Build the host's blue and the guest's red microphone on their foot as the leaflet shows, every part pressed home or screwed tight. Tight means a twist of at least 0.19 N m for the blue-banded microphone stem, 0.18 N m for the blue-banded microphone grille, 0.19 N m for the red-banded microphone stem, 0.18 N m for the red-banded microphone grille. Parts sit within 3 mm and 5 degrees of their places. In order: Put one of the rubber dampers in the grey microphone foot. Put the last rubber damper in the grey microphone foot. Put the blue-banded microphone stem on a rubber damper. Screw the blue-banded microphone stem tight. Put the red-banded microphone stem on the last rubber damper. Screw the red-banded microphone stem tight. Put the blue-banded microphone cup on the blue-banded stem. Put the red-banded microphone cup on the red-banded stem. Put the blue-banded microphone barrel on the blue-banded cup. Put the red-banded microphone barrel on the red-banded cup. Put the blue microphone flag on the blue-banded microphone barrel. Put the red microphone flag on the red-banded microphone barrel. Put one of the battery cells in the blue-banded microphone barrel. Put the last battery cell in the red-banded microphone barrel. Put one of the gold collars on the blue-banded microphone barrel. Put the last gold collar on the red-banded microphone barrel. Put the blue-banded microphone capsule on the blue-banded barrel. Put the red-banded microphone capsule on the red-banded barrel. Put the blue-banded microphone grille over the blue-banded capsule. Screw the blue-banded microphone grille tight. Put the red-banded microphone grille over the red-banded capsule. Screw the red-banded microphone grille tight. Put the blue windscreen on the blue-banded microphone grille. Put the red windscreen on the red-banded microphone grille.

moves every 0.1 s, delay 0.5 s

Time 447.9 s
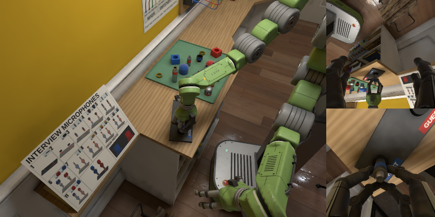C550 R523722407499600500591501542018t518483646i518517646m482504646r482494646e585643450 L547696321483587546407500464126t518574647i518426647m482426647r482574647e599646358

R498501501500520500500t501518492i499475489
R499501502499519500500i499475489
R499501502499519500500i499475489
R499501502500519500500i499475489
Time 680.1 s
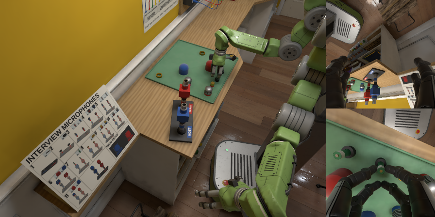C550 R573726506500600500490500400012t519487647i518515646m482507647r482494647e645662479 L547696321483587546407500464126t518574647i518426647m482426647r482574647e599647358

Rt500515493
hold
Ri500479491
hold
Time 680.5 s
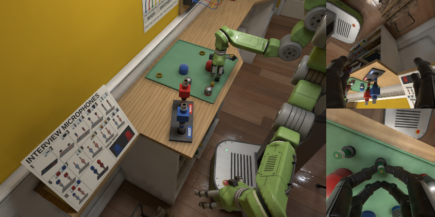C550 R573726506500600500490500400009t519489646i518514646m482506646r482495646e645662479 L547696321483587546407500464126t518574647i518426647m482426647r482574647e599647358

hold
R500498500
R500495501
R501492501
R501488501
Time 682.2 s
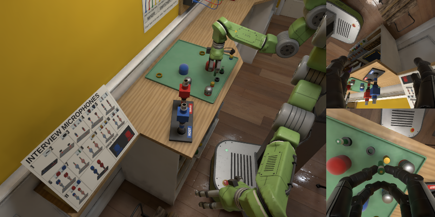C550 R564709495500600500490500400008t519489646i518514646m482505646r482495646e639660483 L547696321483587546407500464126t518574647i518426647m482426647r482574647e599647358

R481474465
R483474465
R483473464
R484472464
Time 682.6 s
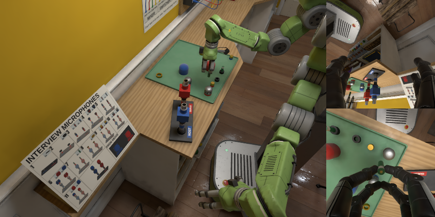C550 R552699482500600500490500400008t519489646i518514646m482505646r482495646e627657483 L547696321483587546407500464126t518574647i518426647m482426647r482574647e599647358

R485472464
R485473464
R484475463
R484477461
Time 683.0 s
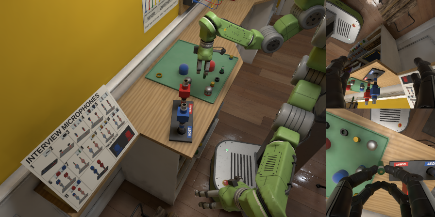C550 R544688466500600500490500400008t519489646i518514646m482505646r482495646e615651480 L547696321483587546407500464126t518574647i518426647m482426647r482574647e599647358

R483481460
R481485460
R480490462
R481495464
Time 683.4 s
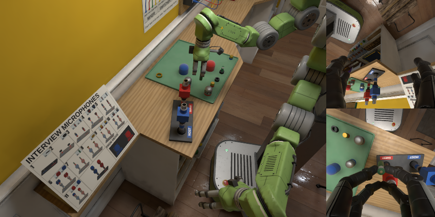C550 R537677450500600500490500400008t519489646i518513646m482505646r482495646e604643473 L547696321483587546407500464126t518574647i518426647m482426647r482574647e599647358

R483497467
R485498471
R487499474
R489499478
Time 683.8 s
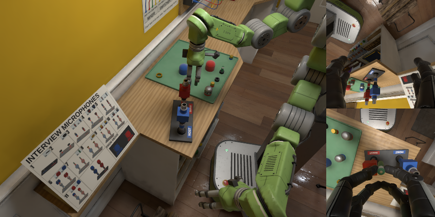C550 R528670432501600501490501400008t519489646i518513646m482505646r482495646e593636464 L547696321483587546407500464126t518574647i518426647m482426647r482574647e599647358

R491501482
R492504485
R495507491
R498508496
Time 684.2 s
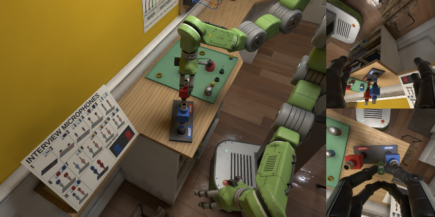C550 R521670419501600501490501400008t519489646i518513646m482505646r482495646e584634455 L547696321483587546407500464126t518574647i518426647m482426647r482574647e599647358

R500508500
R501505501
hold
R501500501
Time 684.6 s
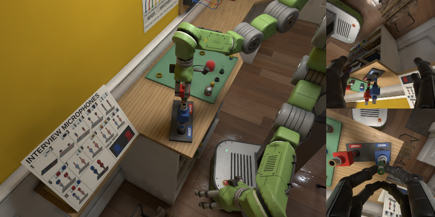C550 R517671411501600500490500400008t519489646i518513646m482505646r482495646e580632450 L547696321483587546407500464126t518574647i518426647m482426647r482574647e599647358

hold
hold
R501500502
R502502502
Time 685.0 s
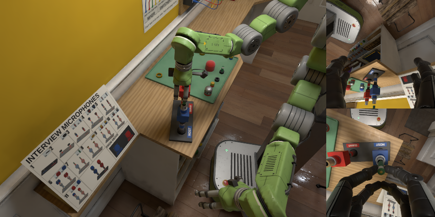C550 R517674411500600500490500400008t519489646i518513646m482505646r482495646e580634450 L547696321483587546407500464126t518574647i518426647m482426647r482574647e599647358

R502502502
R502502502
hold
hold
Rt500513494i500479490
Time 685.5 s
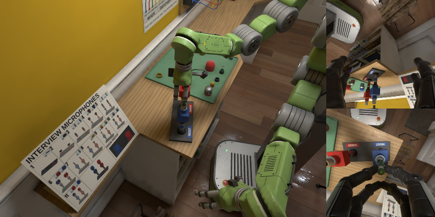C550 R517674411500600500490500400008t519489646i518513646m482505646r482495646e580634451 L547696321483587546407501464126t518574647i518426647m482426647r482574647e599647358

hold
hold
R502500501
hold
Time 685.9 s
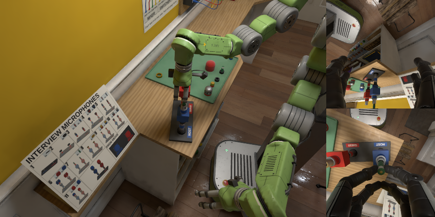C550 R517675411500600500490500400008t519489646i518513646m482505646r482495646e580635451 L547696321483587546407500464126t518574647i518426647m482426647r482574647e599647358

R502501501
hold
R502501501
hold
R501501501
R501501501
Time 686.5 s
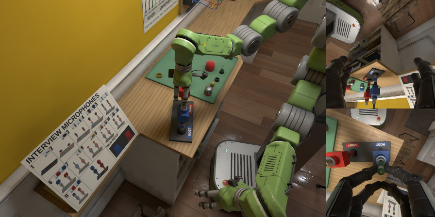C550 R517676411500600500490500400008t519489646i518513646m482505646r482495646e580635451 L547696321483587546407500464126t518574647i518426647m482426647r482574647e599647358

R501502501
R502502501500500500500
R502502501
R501503501
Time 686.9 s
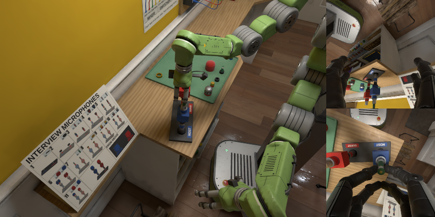C550 R517677411500600500490500400008t519489646i518513646m482505646r482495646e580636451 L547696321483587546407500464126t518574647i518426647m482426647r482574647e599647358

R501504501
R501505501
R502505501
R502504501
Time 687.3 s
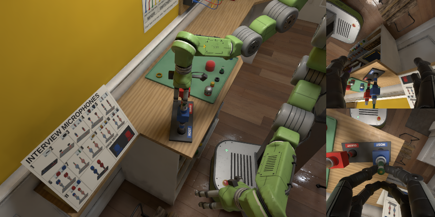C550 R517678411500600500490500400008t519489646i518513646m482505646r482495646e581636451 L547696321483587546407500464126t518574647i518426647m482426647r482574647e599647358

R502504501
R502504501
R501503501
R501503501
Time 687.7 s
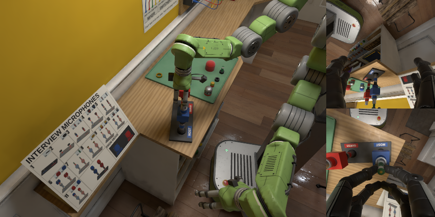C550 R517680411500600500490500400008t519489646i518513646m482505646r482495646e581637451 L547696321483587546407500464126t518574647i518426647m482426647r482574647e599647358

R501502501
R502502501
hold
R502501501
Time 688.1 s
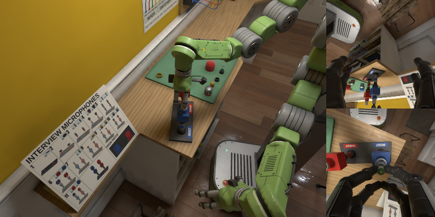C550 R517682411500600500490500400008t519489646i518513646m482505646r482495646e581638451 L547696321483587546407500464126t518574647i518426647m482426647r482574647e599647358

R501501501
R501501501
hold
hold
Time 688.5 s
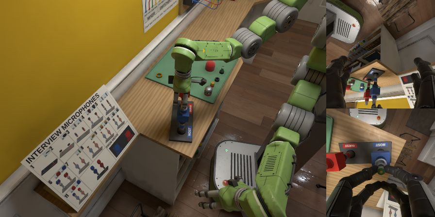C550 R517684411500600500490500400008t519489646i518513646m482505646r482495646e581638451 L547696321483587546407500464126t518574647i518426647m482426647r482574647e599647358

Rt500507498i500489496m500489495r500512495
Rt500501500i500499500m500499500r500501500
Rt500499500i500501500m500501500r500499500
Rt500499499i500502500m500501499r500499499
Rt500499499i500503500m500502499r500498499
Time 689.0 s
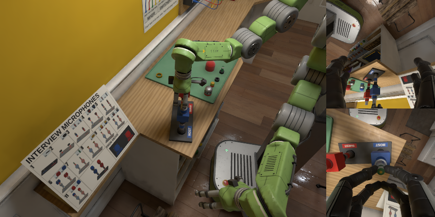C550 R517684411500600500490500400008t519489646i518513645m482505646r482495646e581638451 L547696321483587546407500464126t518574647i518426647m482426647r482574647e599647358

Rt500498499i500504500r500498499
Rt500491500i500511501m500512500r500488500
Rt500492501i500509501m500512501r500487501
Rt500495501i500505501
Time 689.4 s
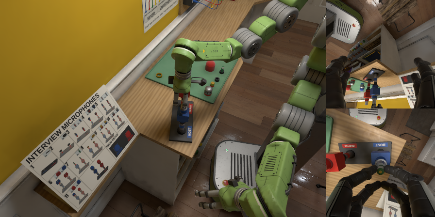C550 R517684411500600500490500400011t519487647i518514645m482507647r482493647e581638451 L547696321483587546407500464126t518574647i518426647m482426647r482574647e599647358

Ri500500501
Ri500497500m500502500
hold
Ri500498500m500501500
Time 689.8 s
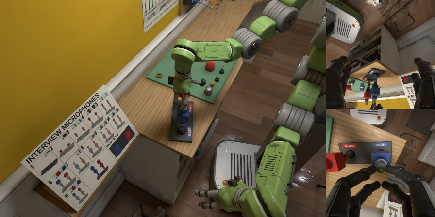C550 R517684411500600500490500400023t519481646i518521646m482513646r482487646e581639451 L546696321483587546407501464126t518574647i518426647m482426647r482574647e599647358

hold
hold
R501497501
R501494501
R501492501
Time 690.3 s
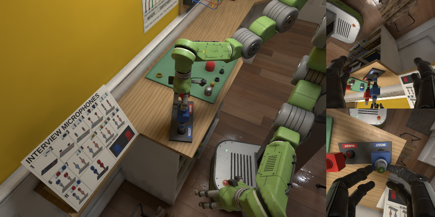C550 R517684411500600500490500400026t519479647i518521646m482521646r482480647e581639451 L547696321483587546407500464126t518574647i518426647m482426647r482574647e599647358

R501492502
R501493501
R501494501
hold
R501499501
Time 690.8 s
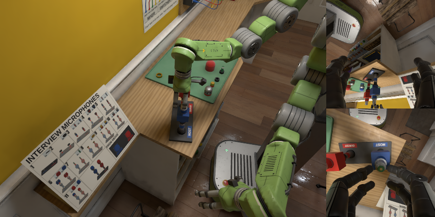C550 R517682411500600500490500400026t519479647i518521647m482521646r482480647e581638451 L547696321483587546407500464126t518574647i518426647m482426647r482574647e599647358

hold
hold
Rt500503500i500497500m500498500r500503500
Rt500506500i500495500m500495500r500505500
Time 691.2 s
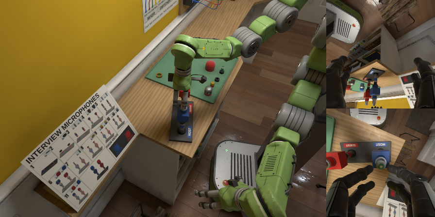C550 R517680411500600500490500400026t519479647i518521647m482521646r482480647e581637451 L547696321483587546407500464126t518574647i518426647m482426647r482574647e599647358

Rr500505500
Rt500506500i500495500m500495500r500505500
Rt500506500i500495500m500495500r500505500
Rt500506500i500495500m500495500r500505500
Rt500506500i500495500m500495500r500506500
Rt500506500i500495500m500495500r500506500
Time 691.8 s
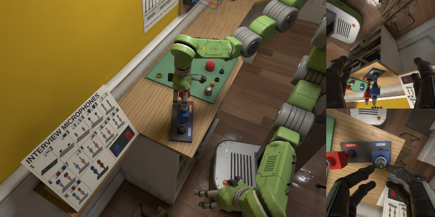C550 R516680411500600500490500400017t519484647i518517647m482517646r482483647e580637451 L547696321483587546407500464126t518574647i518426647m482426647r482574647e599647358

Rt500505500i500495500m500495500r500506500
Ri500495500m500495500r500505500
Ri500495500m500495500
Rt500506497i500493497m500494497r500507497
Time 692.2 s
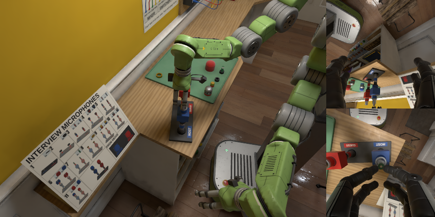C550 R516680411500600500490500400005t519491647i518512647m482512647r482489647e580637451 L547696321483587546407500464126t518574647i518426647m482426647r482574647e599647358

R502501501t500510495i500486493m500487493r500514493
Rt500514493i500481490m500482490r500520489
R502501501t500517491i500477487m500478488r500524487
R501501501i500477487m500478488r500523487
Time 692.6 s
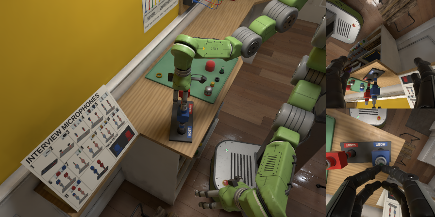C550 R516680411500600500490500400000t519494647i518508648m482507647r482494648e580637451 L547696321483587546407500464126t518574647i518426647m482426647r482574647e599647358

hold
R501501501
hold
R502502501
R502503501
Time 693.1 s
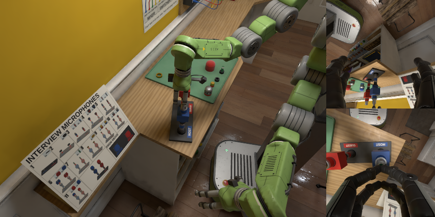C550 R517681411500600500490500400000t519496646i518507647m482506646r482496646e581637451 L547696321483587546407500464126t518574647i518426647m482426647r482574647e599647358

hold
R501499501
hold
hold
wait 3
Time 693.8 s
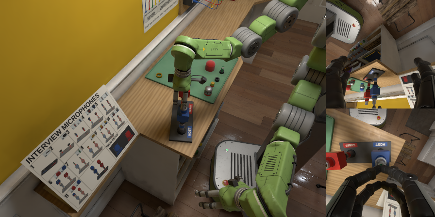C550 R517681411500600500490500400000t519496646i518506646m482506646r482496646e580637451 L547696321483587546407500464126t518574647i518426647m482426647r482574647e599647358

R503496502
R504492504t500509494i500485491m500485492r500515491
R505489508t500495499i500501498m500501498r500498498
R508489512t500484500i500513500m500513500r500485500
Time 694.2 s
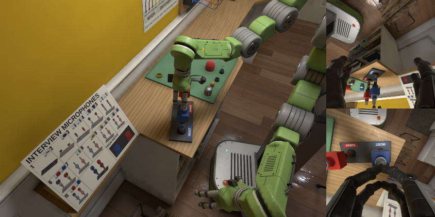C550 R516681411500600500490500400000t519496646i518506646m482506646r482496646e581637451 L547696321483587546407500464126t518574647i518426647m482426647r482574647e599647358

R511493519t500484501i500515501m500515501r500484501
R514498526
R516502532
R518503535r500497500
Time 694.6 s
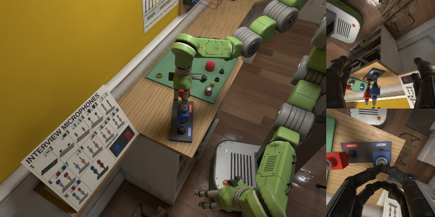C550 R517679413500600500490500400000t519495646i518506646m482506646r482495646e581637452 L547696321483587546407501464126t518574647i518426647m482426647r482574647e599647358

R520504540
R522505545
R524505547
R524504547
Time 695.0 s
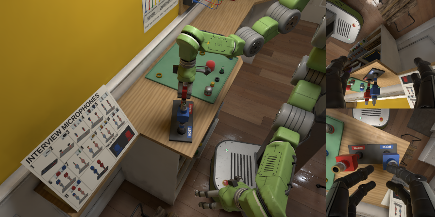C550 R523677423500600500490499400025t519479647i518521647m482520646r482480647e587641458 L547696321483587546407501464126t518574647i518426647m482426647r482574647e599646358

R524505548
R524506548
R524510547
R524514546
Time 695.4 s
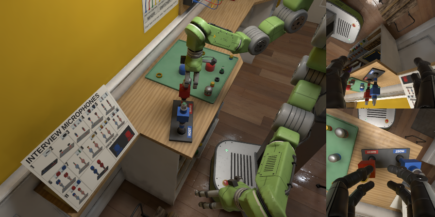C550 R531679441499600499490499400027t519479647i518521647m482521646r482479647e598646469 L547696321483587546407501464126t518574647i518426647m482426647r482574647e599646358

R525518543
R526522541
R527525540
R526527539
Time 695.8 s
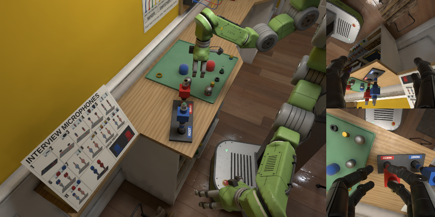C550 R541682461499600499490499400027t519479647i518521647m482521646r482479647e611649478 L547696321483587546407501464126t518574647i518426647m482426647r482574647e599647358

R525527538
R525526537
R526526537
R527526538
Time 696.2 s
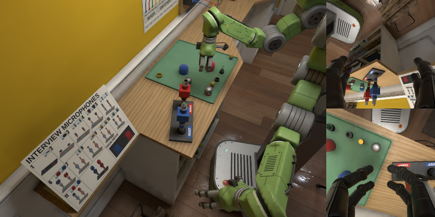C550 R552691479500600499490499400027t519479647i518521647m482521646r482479647e624655483 L547696321483587546407500464126t518574647i518426647m482426647r482574647e599647358

R527525538
R527523538
R528520537
R527516535
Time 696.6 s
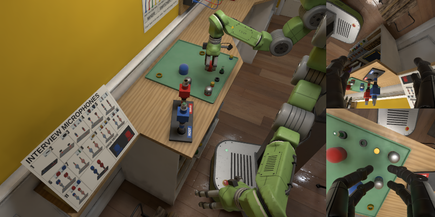C550 R562702495500600499490499400027t519479647i518521647m482521646r482479647e635660483 L547696321483587546407500464126t518574647i518426647m482426647r482574647e599647358

R525514531
R522514527
R515517519
R508520511
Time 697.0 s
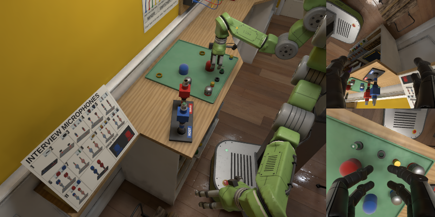C550 R574712511500600499490499400027t519479647i518521647m482521646r482479647e642662480 L547696321483587546407500464126t518574647i518426647m482426647r482574647e599647358

R503519505
R501516502
R501511500
R501506500
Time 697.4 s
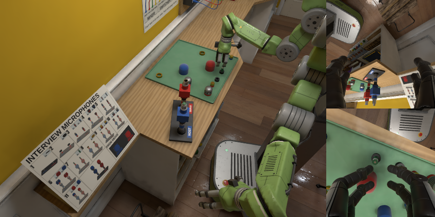C550 R582719522500600499490499400027t519479647i518521647m482521646r482478647e643662476 L547696321483587546407500464126t518574647i518426647m482426647r482574647e599647358

hold
hold
hold
hold
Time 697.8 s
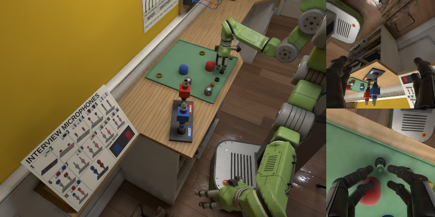C550 R583726523500600500490500400027t519479647i518521647m482521646r482478647e643663476 L547696321483587546407500464126t518574647i518426647m482426647r482574647e599647358

hold
R500500501
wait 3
R501500500t500505500i500495500m500495500r500505500
hold
